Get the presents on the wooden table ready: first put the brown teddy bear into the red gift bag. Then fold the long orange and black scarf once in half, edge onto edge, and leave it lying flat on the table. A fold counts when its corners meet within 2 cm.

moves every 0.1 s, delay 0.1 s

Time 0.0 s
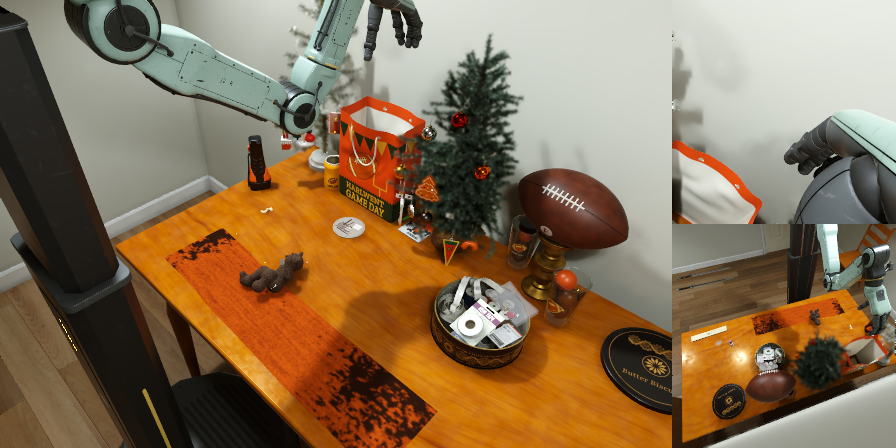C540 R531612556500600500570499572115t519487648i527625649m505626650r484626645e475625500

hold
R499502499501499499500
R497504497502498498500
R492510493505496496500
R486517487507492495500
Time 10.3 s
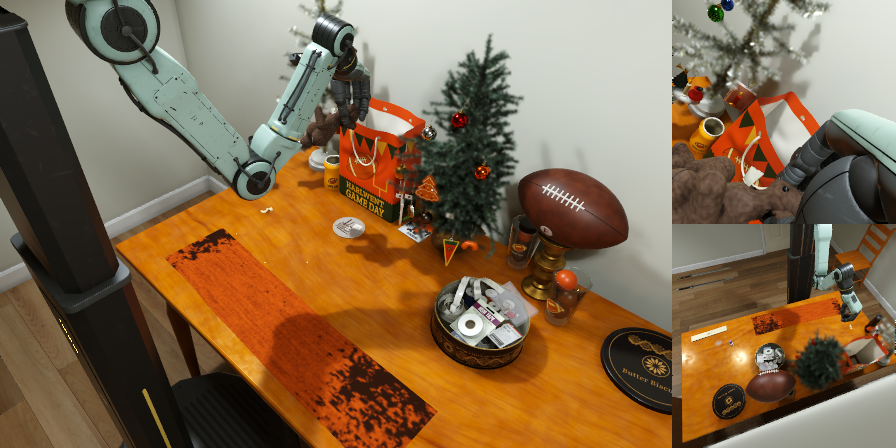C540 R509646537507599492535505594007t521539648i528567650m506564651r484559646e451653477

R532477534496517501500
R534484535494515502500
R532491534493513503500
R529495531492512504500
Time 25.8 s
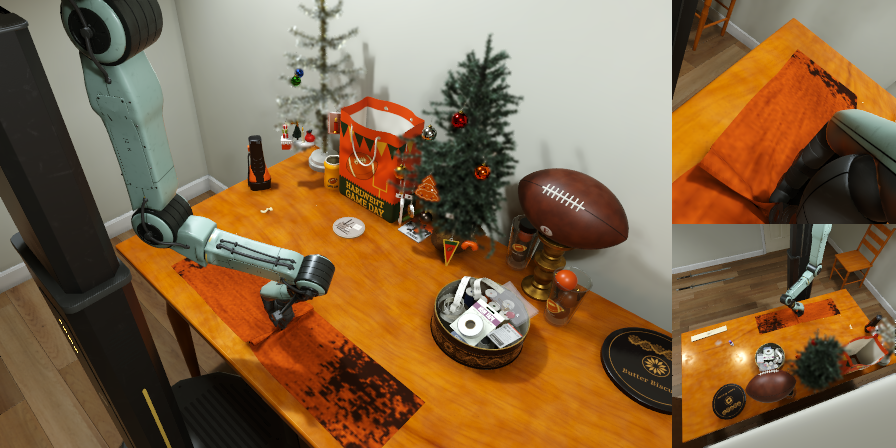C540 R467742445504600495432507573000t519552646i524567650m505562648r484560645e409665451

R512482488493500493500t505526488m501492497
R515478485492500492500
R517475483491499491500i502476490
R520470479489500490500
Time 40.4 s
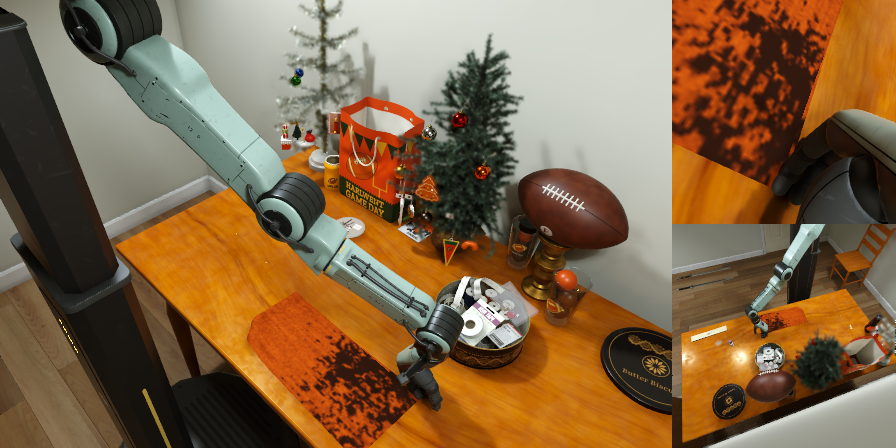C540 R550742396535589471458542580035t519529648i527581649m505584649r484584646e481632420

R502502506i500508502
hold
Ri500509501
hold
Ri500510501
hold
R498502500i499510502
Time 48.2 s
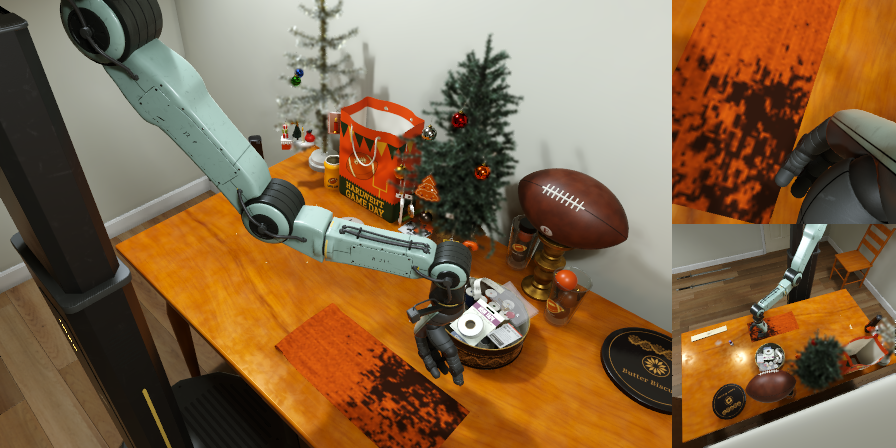C540 R557719397534576444468565569052t519520648i527592650m505592650r484592646e471645433

R488457516504502503500t500494500i500506500m500506500r500506500
R490462515503502503500t500499500i500501500m500501500r500501500
R493473511502502502500t500497500i500503500m500503500r500503500
R495484506502501502500t500494500i500505500m500505500r500505500
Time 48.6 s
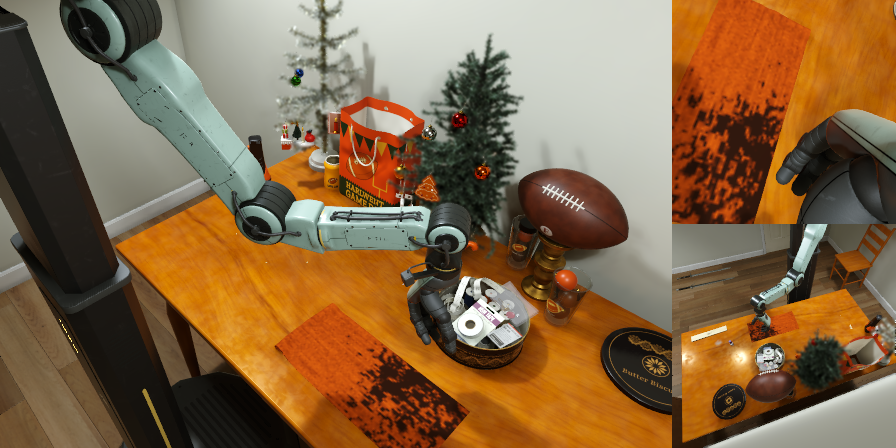C540 R552701404530580448468560573059t519517648i527595650m505595650r484596646e467648435

R498493502t500491500i500509500m500509500r500509500
R500498500t500489500i500510500m500510500r500511500
Rt500489500i500511500m500511500r500511500
Rt500490500i500510500m500510500r500510500
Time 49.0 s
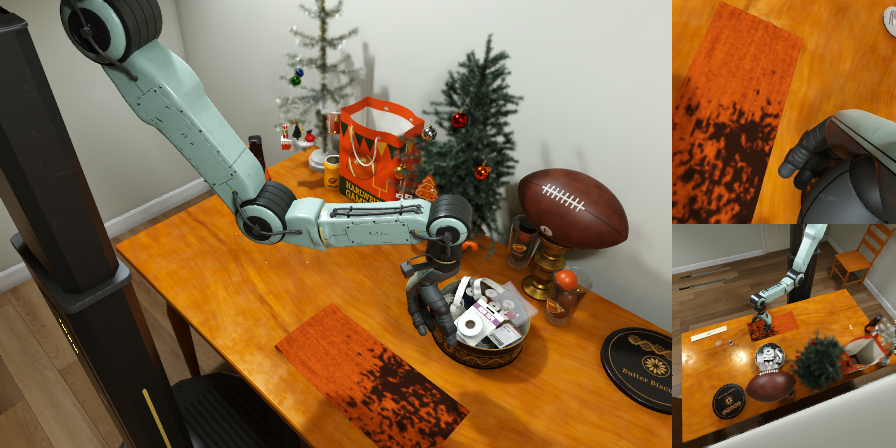C540 R551699405528581449467558574080t519507649i527606650m505606650r484607646e467647435

hold
hold
hold
hold
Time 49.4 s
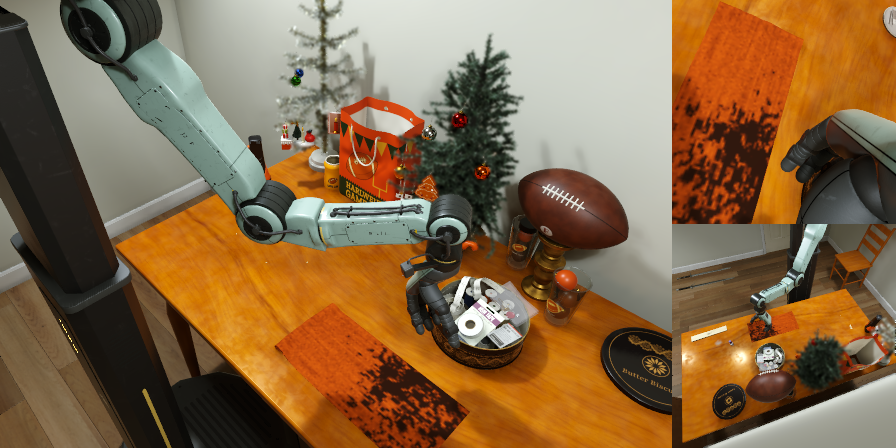C540 R551699405528581449467558574096t519499648i527614650m505614650r484615646e467647435

hold
hold
hold
hold
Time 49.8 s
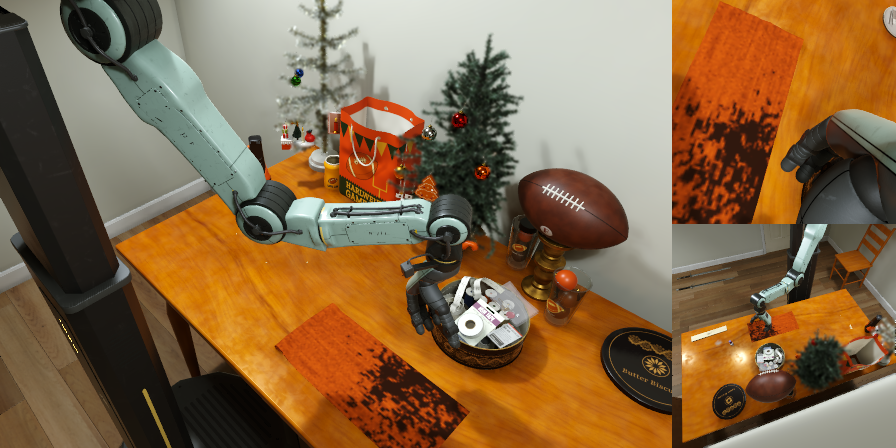C540 R551699405528581449467558574096t519498648i527614650m505614650r484615646e467647435

hold
hold
hold
hold
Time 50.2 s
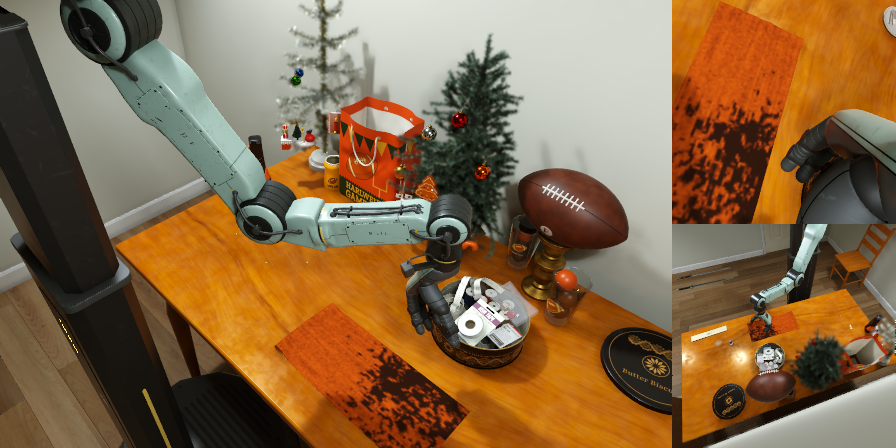C540 R551699405528581449467558574096t519498648i527614650m505614650r484615646e467647435

done
